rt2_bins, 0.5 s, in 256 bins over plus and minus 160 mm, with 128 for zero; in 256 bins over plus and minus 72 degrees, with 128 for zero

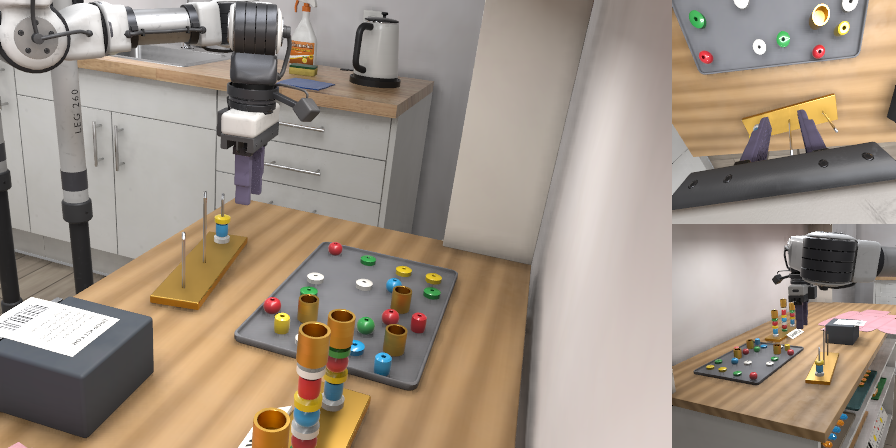R 628 70 144, -1 1 -100, 33 -94 -1, 38. Base. Camera 1141 -587 436, -45 81 -37, 85 52 9

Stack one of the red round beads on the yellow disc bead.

0 186 93 76 128 128 120 179 128 128 128
